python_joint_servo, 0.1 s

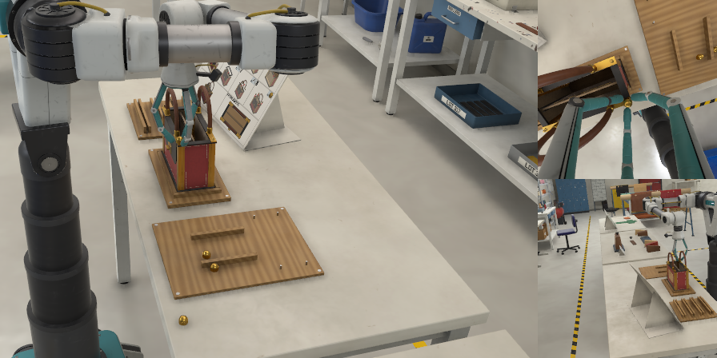R joints 92 19 -101 117 -94 80 66, 316 40 158, 0 0 -100, -84 -53 0, 20, tips 0 -16 198, 15 6 199, -15 9 199. Torso joints 480. Base. Camera -138 -1256 909, 41 75 -53, 90 -43 8
arm.servo_j([1.603, 0.333, -1.770, 2.044, -1.639, 1.394, 1.150])
arm.gripper.move(0.020)
arm.move_thumb(0.000, -0.016, 0.198)
arm.move_index(0.015, 0.006, 0.199)
arm.move_middle(-0.015, 0.009, 0.199)
torso.move(0.480)
base.move(0.000, 0.000, 0.000)

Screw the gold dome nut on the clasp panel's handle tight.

arm.servo_j([1.619, 0.333, -1.784, 2.045, -1.630, 1.377, 0.712])
arm.gripper.move(0.022)
arm.move_thumb(0.000, -0.018, 0.199)
arm.move_index(0.016, 0.007, 0.199)
